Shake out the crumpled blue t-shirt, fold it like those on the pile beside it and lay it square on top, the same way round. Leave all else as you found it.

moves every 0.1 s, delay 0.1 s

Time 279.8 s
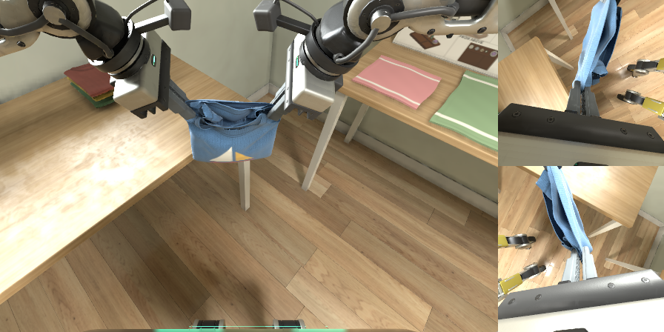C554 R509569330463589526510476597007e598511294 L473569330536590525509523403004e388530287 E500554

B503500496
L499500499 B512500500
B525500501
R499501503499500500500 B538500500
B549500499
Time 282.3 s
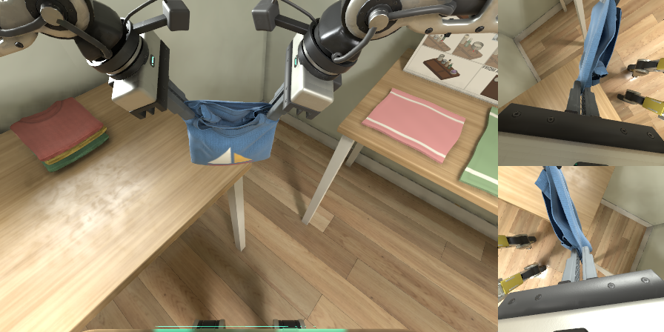C554 R509569330464589526510476597007e597511295 L472569330536590525509523403004e388530286 E500554

hold
hold
hold
hold
hold
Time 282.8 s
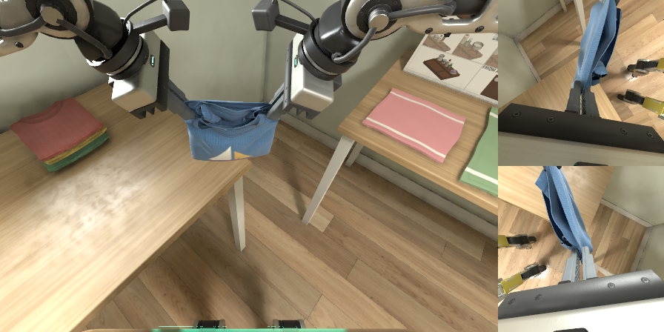C554 R509569330464589526510476597007e597511295 L472569330536590525509523403004e388530286 E500554

hold
hold
hold
hold
hold
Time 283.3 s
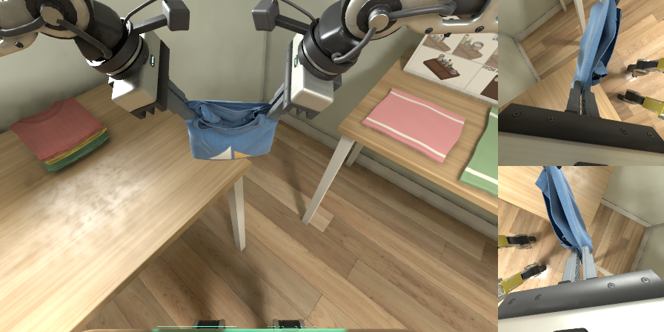C554 R509569330464590526510476597007e597511295 L472569330536590525509523403004e388530286 E500554

B500500503
B503500511
B508500522
B513500532
R499501501 B516501542
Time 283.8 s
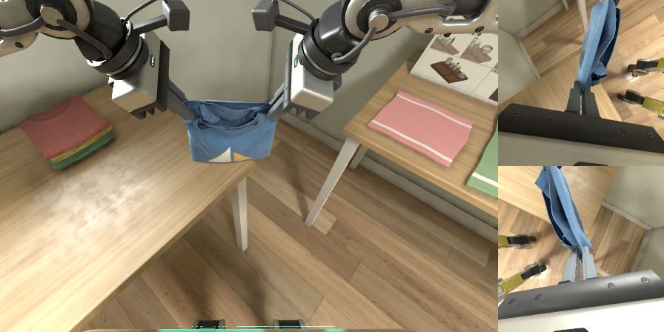C554 R509569330464589526510476597007e596511297 L472569330536590525509524403004e387530285 E500554

L499500500 B519501551
B522501559
R499500500 B525501565
B527502570
L499500500 B528502575
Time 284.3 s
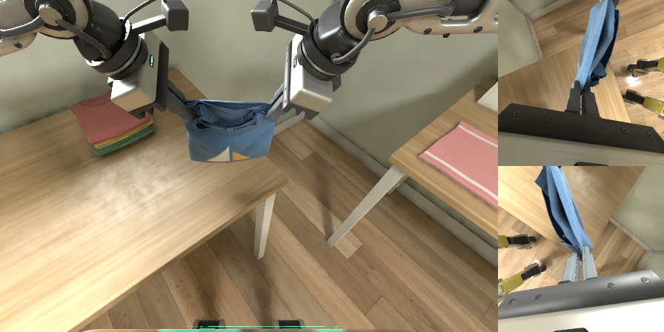C554 R508569330464589526510476597007e595511299 L472569330536590525509524403004e386530284 E500554

B529502577
L499500500500499500500 B529502578
B529502577
B528502575
B526502571
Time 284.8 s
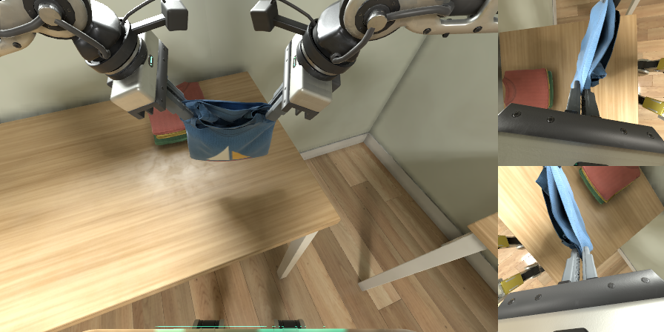C554 R508569330464590526510476597007e597511295 L472569330536590525510523403004e387530285 E500554

B524502566
B522501560
B520501552
L501500500 B517501543
B513501534
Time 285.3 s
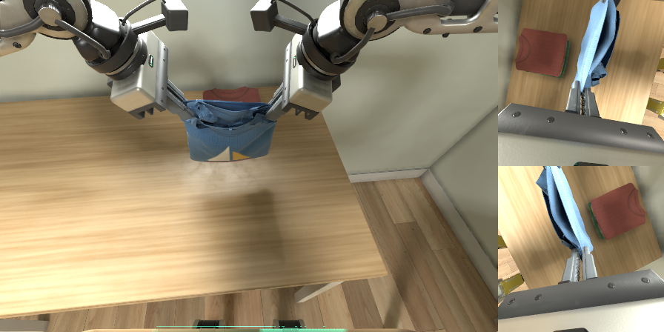C554 R508569330464590526510476597007e596511297 L472569330536590525510523403004e387530285 E500554

B508500524
R501499499 L501499499 B504500513
R502499499 L502499499
hold
hold
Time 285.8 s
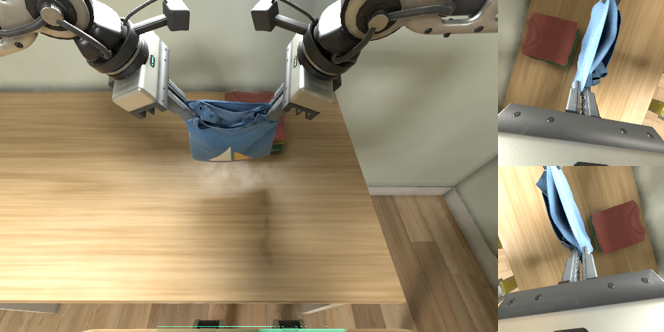C554 R509569330464590526510476597007e597511295 L473569330536590525510523403004e388530286 E500554

hold
hold
hold
hold
hold
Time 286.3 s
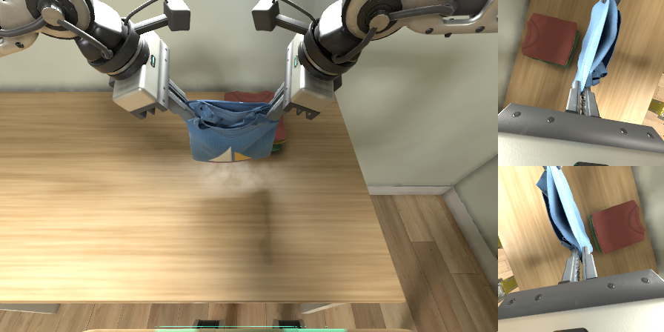C554 R509569330464589526510476597007e597511295 L473569330536590525510523403004e388530286 E500554

R500501500 L500501500
R500505500e500505500 L500505500e500505500
R500513500e500513500 L500513500e500513500
R500520500e500519500 L500520500e500519500
R500521500e500521500 L500521500e500521500
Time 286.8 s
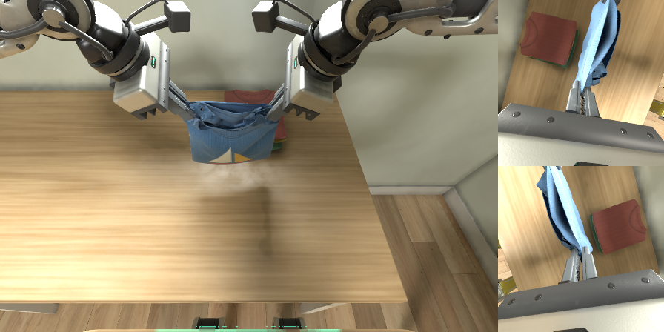C554 R509570330464589526510476597007e597512295 L473570330536590525510523403004e388531286 E500554

R500517500e500519500 L500517500e500519500
R500510500e500512500 L500510500e500512500
hold
R500500500 L500500500
hold
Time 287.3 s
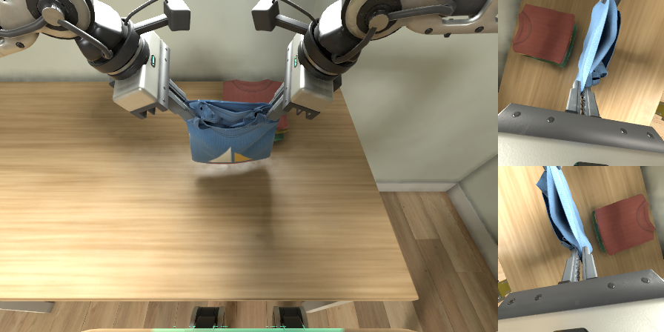C554 R509569330464590526510476597007e597511295 L473569330536590525510523403004e388530286 E500554

hold
hold
hold
R503500502 L502500502
R507500505 L506500505501500500500
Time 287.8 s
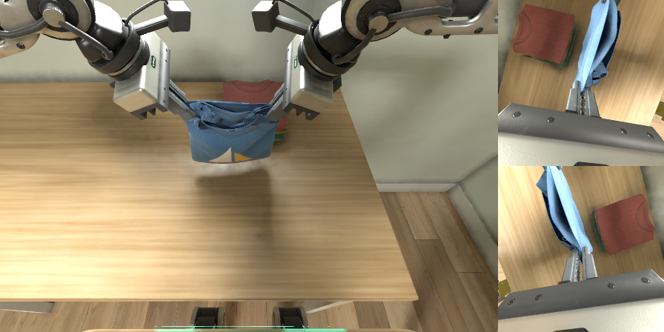C554 R509569330464589526510476597007e598511294 L473569330536590525510523403004e388530286 E500554

R510499508501501500500 L509500509
R512499510502501500500 L511499511501500500500
R513499511 L511498512502500500500
R512499512501501500500 L511499512
R511499513502501499500 L511499513502499500500
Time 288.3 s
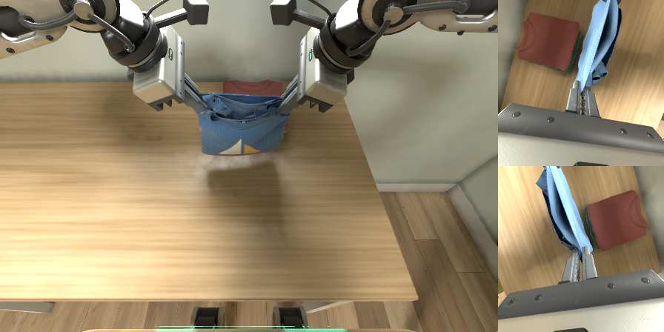C554 R515569335464589528511475596007e601512292 L478569335536589527509526404004e392530291 E500554

R511499513 L510499513
R511499513501500500500 L510499513
R511499513 L511499514501500500500
R511499514501501500500 L511498515
R509499515 L509498515
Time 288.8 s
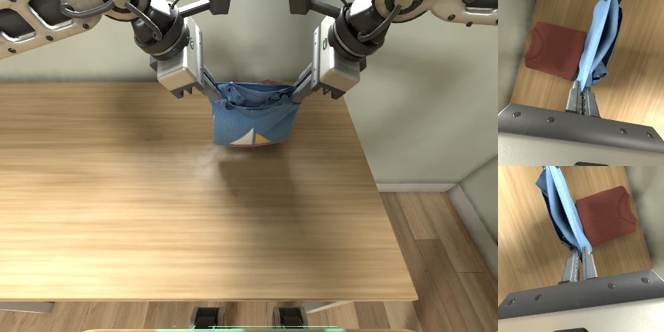C554 R521568342464588530512473595007e603514291 L484569343536589529510527404004e399530296 E500554

R507498515 L506499515501499499500
R504498515501500500500 L504499515502499499500
R502499515 L502499515
R501499516502500500500 L501499516502500500500
R501499517502501500500 L500498516502499500500
